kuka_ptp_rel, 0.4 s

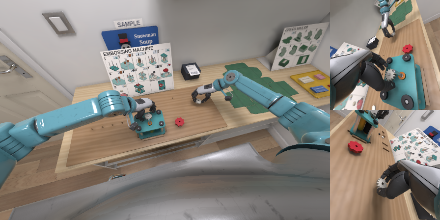R joints 31 54 -37 82 91 -57 -56, 466 -327 69, 0 3 -100, 52 86 2, 28, tips 15 26 124, 24 69 125, 5 70 125. L joints 63 30 -82 115 42 -61 34, 397 1 148, 0 -1 -100, -60 80 -1, 50, tips 15 -15 124, 24 -80 126, 6 -79 125. Torso joints 379. Base. Camera 112 -17 621, 52 -13 -85, -24 -97 0

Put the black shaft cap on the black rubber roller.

R: PTP_REL {A1 0.79, A2 -0.75, A3 -2.44, A4 16.92, A5 -6.23, A6 -0.81, A7 16.17}
R: GRIP(13.7)
R: SET_thumb({thumb_x -1.1, thumb_y -10.5, thumb_z 4.9})
R: SET_index({index_x 0.6, index_y 5.0, index_z 1.9})
R: SET_middle({middle_x 0.8, middle_y 4.3, middle_z 2.4})
L: PTP_REL {A1 4.44, A2 7.30, A3 -1.64, A4 -9.17, A5 20.20, A6 12.20, A7 -26.59}
L: GRIP(49.6)
SET_torso({t1 1.2})
